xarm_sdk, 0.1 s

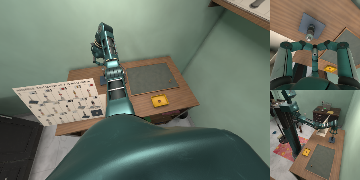R 663 2 1005, 0 -1 -100, -17 -98 1, 14, tips 0 -16 136, 13 7 135, -13 8 136. Base. Camera 98 -24 1493, 48 -19 -86, -36 -93 0
arm.set_servo_cartesian([662.9, 2.3, 1004.8, 179.6, 0.1, -9.9])
arm.set_gripper_position(80)
arm.move_thumb(0.0, -15.5, 135.6)
arm.move_index(12.9, 7.5, 135.4)
arm.move_middle(-13.2, 7.6, 135.6)
base.move(0.0, 0.0, 0.0)

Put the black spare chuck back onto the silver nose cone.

arm.set_servo_cartesian([668.1, 22.4, 1003.6, 180.1, 0.0, -5.9])
arm.set_gripper_position(1)
arm.move_thumb(0.0, -10.4, 132.5)
arm.move_index(5.9, 3.4, 130.3)
arm.move_middle(-5.2, 2.6, 129.5)
base.move(0.1, 0.2, 0.0)
